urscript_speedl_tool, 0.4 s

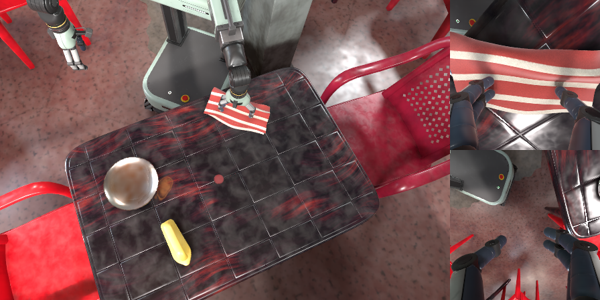R -481 900 658, 0 100 0, 8 0 -100, 60, tips 0 -39 146, 12 38 147, -12 38 147. L 51 1119 565, 0 100 0, 95 0 -32, 100, tips 0 59 145, 12 -58 147, -12 -58 146. Camera 1860, 0 94 34, 100 0 0

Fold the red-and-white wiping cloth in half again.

speedl(in_tool([0.000, 0.000, 0.000, 0.00, 0.00, 0.00]), a=5) # right
rq_move(132) # right
set_thumb([0.000, 0.000, 0.000]) # right
set_index([0.000, 0.000, 0.000]) # right
set_middle([0.000, 0.000, 0.000]) # right
speedl(in_tool([-0.001, -0.002, 0.007, 0.00, 0.00, 0.00]), a=5) # left
rq_move(54) # left
set_thumb([0.000, 0.000, 0.000]) # left
set_index([0.000, 0.000, 0.000]) # left
set_middle([0.000, 0.000, 0.000]) # left
